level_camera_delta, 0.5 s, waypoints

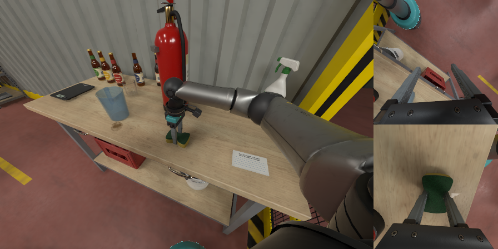R -40 407 372, 0 100 -1, -39 -1 -92, 40. L -478 185 164, 0 100 0, -93 0 -38, 80. Camera 425, 0 66 75, 100 0 0

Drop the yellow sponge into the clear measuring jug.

R494501520501500500498 L500500501
